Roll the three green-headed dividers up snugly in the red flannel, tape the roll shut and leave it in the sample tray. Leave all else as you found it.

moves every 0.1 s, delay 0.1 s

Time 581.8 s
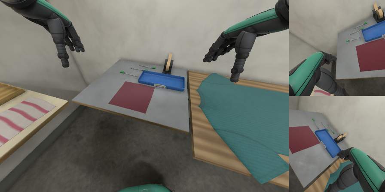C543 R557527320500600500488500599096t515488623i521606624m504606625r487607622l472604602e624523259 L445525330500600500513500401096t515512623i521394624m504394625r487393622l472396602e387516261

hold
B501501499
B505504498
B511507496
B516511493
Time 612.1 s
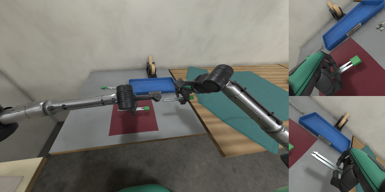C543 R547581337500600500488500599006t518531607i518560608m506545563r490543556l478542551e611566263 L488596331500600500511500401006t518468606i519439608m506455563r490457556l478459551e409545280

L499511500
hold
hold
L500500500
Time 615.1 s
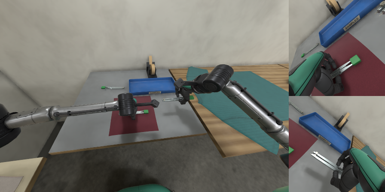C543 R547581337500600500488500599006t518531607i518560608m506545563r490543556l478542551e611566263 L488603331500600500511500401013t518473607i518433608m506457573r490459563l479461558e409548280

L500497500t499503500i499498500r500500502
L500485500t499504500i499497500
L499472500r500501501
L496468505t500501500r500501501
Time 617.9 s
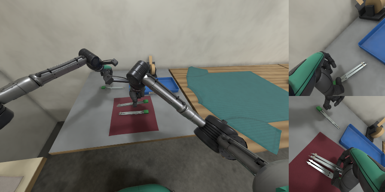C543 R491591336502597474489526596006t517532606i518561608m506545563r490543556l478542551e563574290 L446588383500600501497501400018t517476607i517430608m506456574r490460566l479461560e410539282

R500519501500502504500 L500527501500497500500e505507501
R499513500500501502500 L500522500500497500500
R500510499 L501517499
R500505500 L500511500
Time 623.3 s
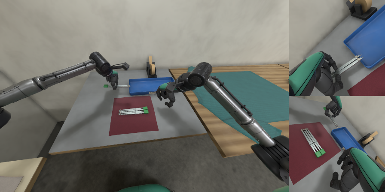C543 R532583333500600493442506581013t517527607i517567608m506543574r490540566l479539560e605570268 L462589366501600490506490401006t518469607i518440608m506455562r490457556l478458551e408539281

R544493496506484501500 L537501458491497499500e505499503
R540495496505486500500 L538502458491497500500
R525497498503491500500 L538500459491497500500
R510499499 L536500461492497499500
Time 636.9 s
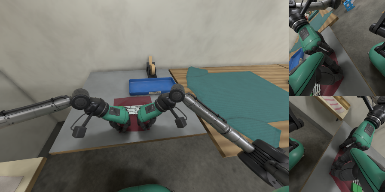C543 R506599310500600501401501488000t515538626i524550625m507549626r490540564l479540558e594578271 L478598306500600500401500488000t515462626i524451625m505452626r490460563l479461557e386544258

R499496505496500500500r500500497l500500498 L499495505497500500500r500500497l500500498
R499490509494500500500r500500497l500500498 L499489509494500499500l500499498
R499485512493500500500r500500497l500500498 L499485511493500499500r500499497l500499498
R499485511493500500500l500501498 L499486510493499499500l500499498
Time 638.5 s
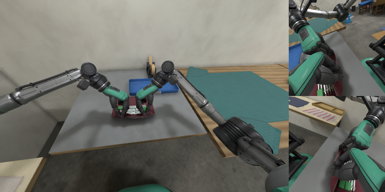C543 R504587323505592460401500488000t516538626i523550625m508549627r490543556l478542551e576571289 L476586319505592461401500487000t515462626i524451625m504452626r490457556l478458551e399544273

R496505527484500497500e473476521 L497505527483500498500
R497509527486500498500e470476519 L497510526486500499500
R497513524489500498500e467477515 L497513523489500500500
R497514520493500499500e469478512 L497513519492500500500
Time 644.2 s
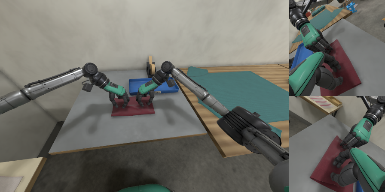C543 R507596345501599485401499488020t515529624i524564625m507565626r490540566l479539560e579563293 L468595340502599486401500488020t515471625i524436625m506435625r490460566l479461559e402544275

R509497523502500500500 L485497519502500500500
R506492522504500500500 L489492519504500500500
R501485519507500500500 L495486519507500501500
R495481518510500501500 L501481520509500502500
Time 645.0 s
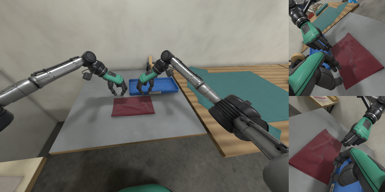C543 R505590362499600499401499487020t515529624i524564625m507565626r490540566l479539560e571556299 L465588357500600499401500488020t515471625i524436625m506435625r490460566l479461559e409540281

L500499500501500500500
hold
hold
R500502499501500500500t500497500i500503500m500502500 L500501499501500500500t500502500i500497500m500498500
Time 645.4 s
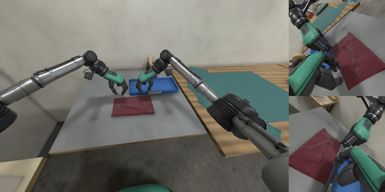C543 R505590363499600499401499488020t515529624i524564625m507565626r490540566l479539560e570555299 L466588358500600500401500488020t515471625i524436625m506435625r490460566l479461559e410540282

R501503499502500500500t500491500i500509500m500508500 L499503499502500500500t500508500i500492500m500492500
R501504498503500500500t500489500i500511500m500511500 L499504498503500500500t500511500i500488500m500489500
R501505498503500500500 L499505498i500491500
R501509498502500500500 L499509498502500501500
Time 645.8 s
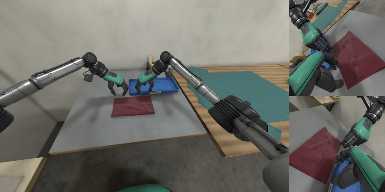C543 R505591362499600502401500488039t515520624i524574625m507574626r490540566l479539560e571556298 L465590357500600503401500488038t515480625i524426625m506426625r490460566l479461559e408541281

R500512499t500498500 L499513499
R500514500501500501500 L500514500501500500500e499503498
R500514500 L500514500501500500500
R500513499501501500500 L500513500501500500500
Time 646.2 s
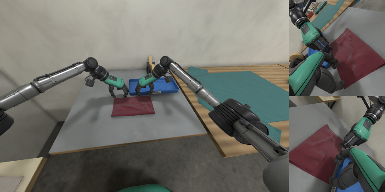C543 R505597362499600504401499488044t515517624i524576625m507576626r490540566l479539560e572560297 L465596357499600505401500488043t515482625i524424625m506424625r490460566l479461559e408543280

R500511499 L500511499
R500507499 L500506499
hold
L500503500t500501500
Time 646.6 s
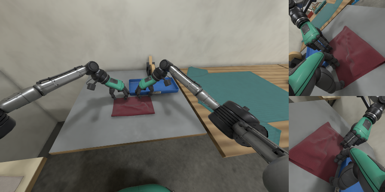C543 R505600362499600505401500488044t515517624i524576625m507576626r490540566l479539560e573561296 L465598357499600505401500488043t515482625i524424625m506424625r490460566l479461559e408544280

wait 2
L500502500
R500502501 Lt501501500
Li500500501
Rt501500500
Li500499501
L499502500
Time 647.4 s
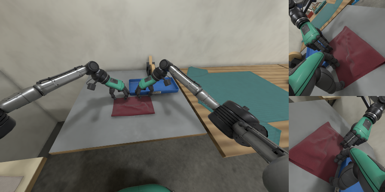C543 R505599362499600505401500488044t515517624i524576625m507576626r490540566l479539560e572561297 L465598357500600505401500488044t515483625i524425626m506424625r490460566l479461559e408544280

Lt500499500
hold
Rt500502500i500498500m500496499 Lt500497500i500504500m500503500
R499502499t500505500i500496500m500494499 L501502500t500495500i500507500m500505500
R498502499i500496500 L502502500t500495500i500507499m500505500
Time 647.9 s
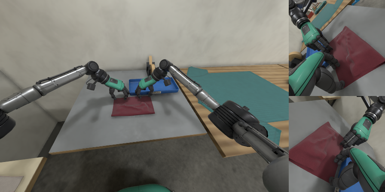C543 R505599362499600505401500488042t515518624i524575625m507574625r490540566l479539560e572561296 L465598357500600505401501488041t515481625i524425626m506426625r490460566l479461559e408544280

R497502498i500496500m500496500 L503502499t500495500i500508499m500505500
R496502498t500505500i500496500m500496500 L502502499t500495500i500507500m500505500
R496502498i500495500m500496500 L502501499t500495500m500505500
R497502498t501505500i500495500m500496500 L503502499t500495500i500506500m500505500
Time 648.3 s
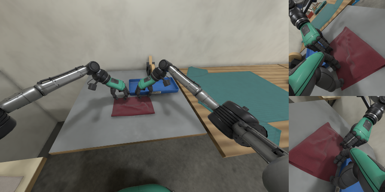C543 R504599362499600505401500488033t514521624i524571625m507568625r490540566l479539560e572561296 L467598357500600505401500488028t515475625i524432626m506432625r490460566l479461559e408544280

R497502498t501505500i500495500m500496501 L503502499t500495500i500508499m500505500
R497502498t501505500i500495500m500496501 L503502499t500495500i500507499m500505500
R496502498t500505500i500494500m500495500 L502502499t500495500i500507500m500505500
R496502498t500506500i500494500m500494500 L502502499t499495500i500506500m500505500
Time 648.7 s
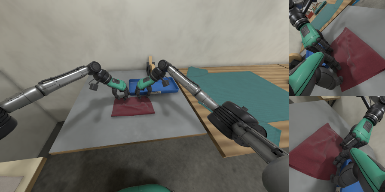C543 R502599361499600505401500488024t515525625i524566626m507563626r490540566l479539560e572561296 L468598357500600505401500488016t516469625i524439626m506439625r490460566l479461559e408544280

R497502498t500506500i500494500m500494500 L502502499t499494500i500507500m500505500
R497502498t500506500i500493500m500494500 L503502498t500494500i500508499m500505500
R497502498t500506500i500493500m500494500 L503502498t500494500i500508499m500505500
R498503498t500506500i500493500m500494500 L502502499t500494500i500508499m500505500
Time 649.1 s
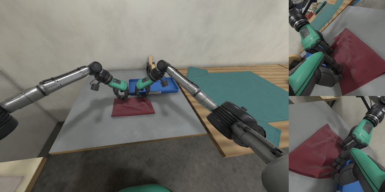C543 R501599360499600505401499488010t515532625i524559626m507555626r490540566l479539560e571561296 L470598356500600505401500488002t515463625i524446626m506445626r490460566l479461559e409544280

R498503498t500506500i500492499m500494500 L502502499t500493500m500506500
R498503498t500506500i500492499m500494500 L503502499t500494500m500506500
R499502499t500506499i500493498 Li499502499m500502499
R500502499t501508500m499497499 Lt502489496i498504498m500505497r500499499
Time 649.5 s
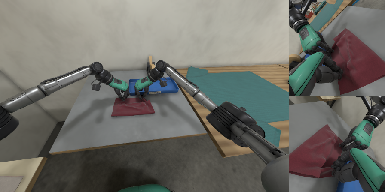C543 R500599360499600505401499488000t514537625i524550626m507549627r490540566l479539560e571562296 L471598356499600505401500488000t514460626i524452625m506451626r490460566l479461559e409544281

Rt501507499i499499500m499496498 Lt502483494i498506498m499507496r500500497l500500498
Rt502512496i498497499m499494496r500500498l500500499 Lt503479493i498506498m499509496l501500497
Rt502518493i497493497m499491494r500500497l501500497 Lr500500497
Rt502520493i497492497m498490495 Lr500500497l501499497
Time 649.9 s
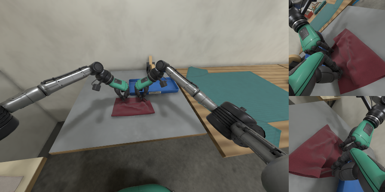C543 R500599360499600505401500488000t514538626i524549625m507550627r490540565l479539559e571562296 L471598356499600505401500488000t514458626i524454624m506451626r490460563l479461557e409544281

Rm498490495r500500497l501501497 Lr500500497
Rr500500497 Lr500500497l500500498
Rt503519493l500500498 Lr500500497l500500498
R500499499501499500500r500500497l500500498 L501498498501500500500l500500498
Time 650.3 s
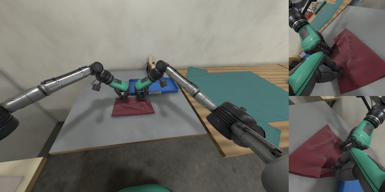C543 R500599360499600505401500488000t514538626i523549625m506549626r491540561l479540555e571562296 L471598356499600505401500488000t514458626i524454624m506451626r490460559l479460554e409544281

R501494496503499501500l500500498 L501493495503500500500r500499498l500499498
R501489493505500501500r499500497l500501498 L501488493505500500500
R501487491506500501500r499501498l500501498 L501486492506500501500r499499499l500499499
R501490493505500500500r500501498l500501498 L501489493505500501500r499499499l500499499
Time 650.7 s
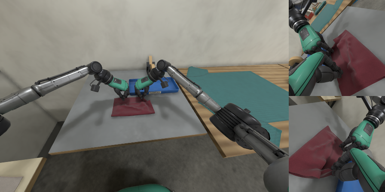C543 R500596358498599510401500488000t514538625i523548625m506549626r490540558l479540553e574562295 L471595354499599510401500488000t514457626i524454624m506451626r491459557l479459552e406543278

L501494497
R500499500r500501499l500501499 Lt501499499i500496501m500499499r500499501l500500502
Lr500500505l501501504
Rr499501499 Lr500501506l501502506
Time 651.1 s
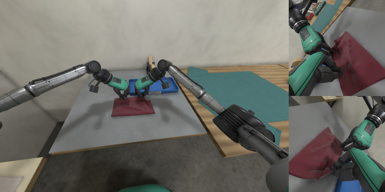C543 R500595357498599513401500488000t514538625i523548625m506549626r490541557l478542551e577563294 L471593353498599513401500488000t514459626i524453625m507450626r490458558l478459552e403542277

Rr499502499 L500500499r500501506
Ll500501503
Lt501496499r500500502l500500502
hold
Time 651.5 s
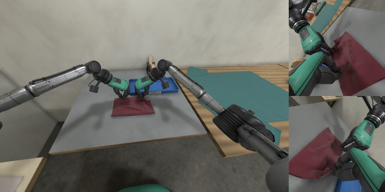C543 R500595357498599513401500488000t514538625i523548625m506549626r489543556l478542551e576563294 L471593353498599513401500488000t514459625i523453625m507449625r490460565l479461559e403542277

Lt501497499r500500501
hold
hold
hold
hold
hold
Lt501497499
hold
hold
Lt501496499m500501500
Lr500500499
hold
Lt501497499
hold
Li501496501
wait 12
L498499501498500499500
L496498503496500498500t500502499i503489502m500495500
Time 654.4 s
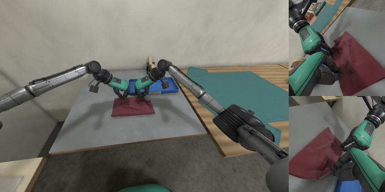C543 R500595357498599513401500488000t514538625i523548625m506549626r489543556l478542551e576563294 L471593353498599513401500488000t514460625i523452625m507450626r490460565l479461559e403542277

L495498504495500498500t500514500i503481502m501484501r500500501
L494498504495500498500t500523500i503474501m501477501
L494498503495500498500t500521500i500480500m500480500r500500501l500500501
L495499503495501498500t501512499i498488498m499489499
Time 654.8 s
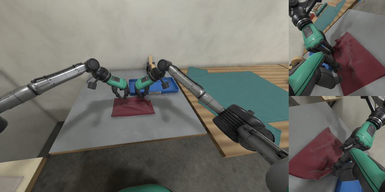C543 R500595357498599513401500488000t514538625i523548625m506549626r489543556l478542551e576563294 L469592354501600507401502488022t514472625i526435627m507435626r490460565l479461559e405543278

L496500503496500498500
L496501503497500499500t500501500
L497502502t500499500
L497503502
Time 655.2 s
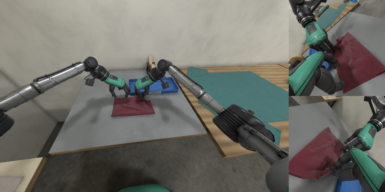C543 R500595357498599513401500488000t514538625i523548625m506549626r489543556l478542551e576563294 L467593355504600500401504488045t515484624i524424625m506424625r490460566l478461560e408543280

L497505501500500500500
L497505501
L498506501
L499507501
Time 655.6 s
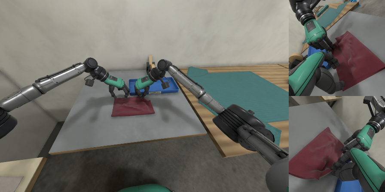C543 R500595357498599513401500488000t514538625i523548625m506549626r489543556l478542551e576563294 L466594356504600500401504488044t515483624i524423625m506424625r490460566l478461560e408544280

L500508500
L500508500
L500505500
hold
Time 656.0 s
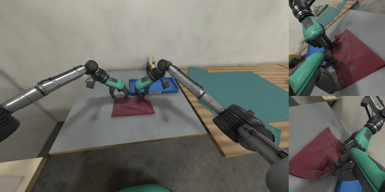C543 R500595357498599513401500488000t514538625i523548625m506549626r489543556l478542551e576563294 L466598356504600500401504488044t515483624i524423625m506424625r490460566l478461560e409546280

hold
L500501499
hold
L500502500
L500502500t501500501
hold
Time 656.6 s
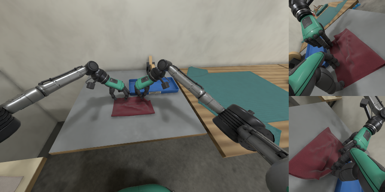C543 R500595357498599513401500488000t514538625i523548625m506549626r489543556l478542551e576563294 L466598356503600501401503488044t515482624i524423625m506424625r490460566l478461560e409546280

hold
Lt501495500i500505500m500505500
L502502499t500494500
L504502499499500500500i500504500m500505500
L505502499t500494499i500504500m500505500
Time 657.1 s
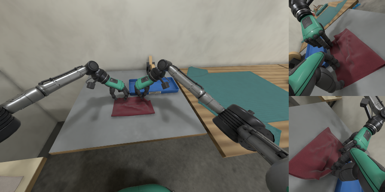C543 R500595357498599513401500488000t514538625i523548625m506549626r489543556l478542551e576563294 L466598356503600500401503488037t514480625i524428625m506428625r490460566l478461560e409546280

L504502499500500500500t501494499i500504500m500505500
L504502499t501494500i500504500m500505500
R500499500 L504501499i500504500m500505500
L504501499t500495500i500504500m500505500
